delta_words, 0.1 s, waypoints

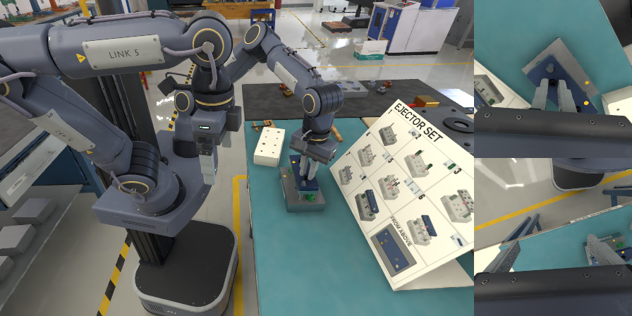R -44 309 393, 0 100 0, 22 0 97, 110. L 189 472 527, 0 100 1, -73 -1 69, 16. Base. Camera 589, -1 62 79, 100 2 0

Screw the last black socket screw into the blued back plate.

R near 1 tipaway 0 L up 1 away 1 ccw 19
